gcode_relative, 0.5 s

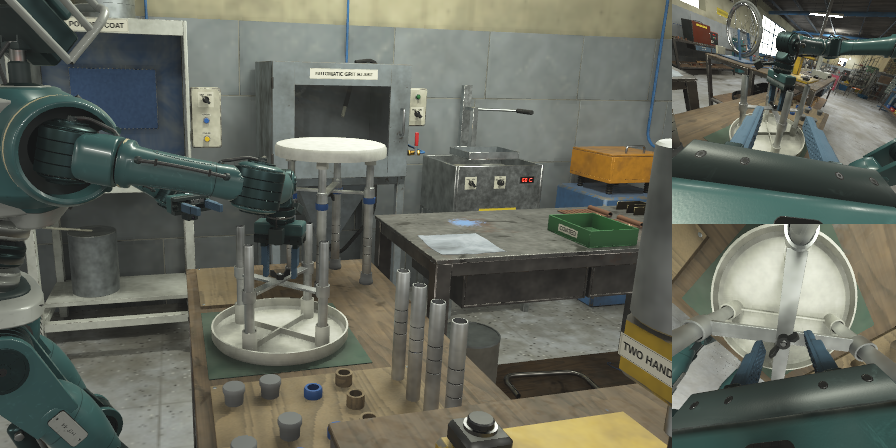R 505 -139 153, 0 0 -100, 70 -71 0, 55. L 458 143 250, 12 -99 0, -99 -12 0, 56. Base. Camera -176 -1268 607, 58 78 -25, 81 -59 2

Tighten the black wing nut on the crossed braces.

T1 G91 G1 X0.8 Y-0.1 Z0.2 A0.0 B0.1 C23.2 S54.7
